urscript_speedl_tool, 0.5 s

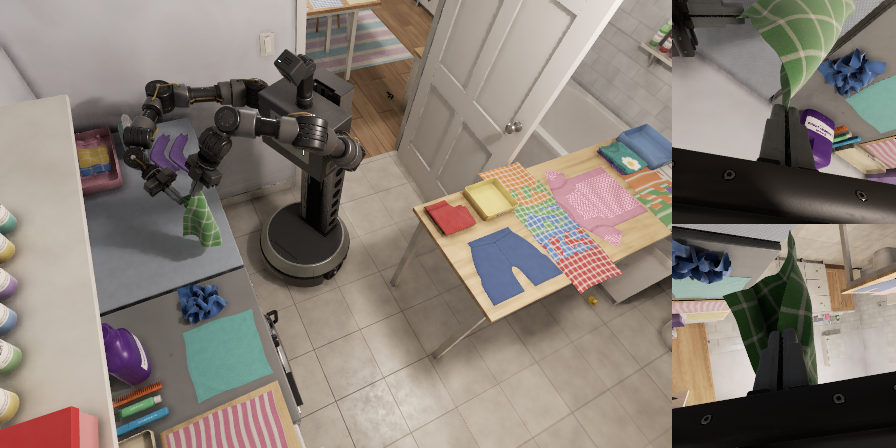R -467 1164 856, 74 46 -49, 53 6 85, 2. L -368 1009 781, -43 88 -22, 74 20 -64, 2. Base. Camera 2238, 8 83 56, 100 -9 0

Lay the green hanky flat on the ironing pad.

speedl(in_tool([-0.014, 0.005, -0.041, 0.28, 0.23, -0.02]), a=5) # right
rq_move(249) # right
speedl(in_tool([0.002, 0.017, 0.012, -0.02, -0.06, -0.63]), a=5) # left
rq_move(249) # left
set_base([0.000, 0.000, 0.000])
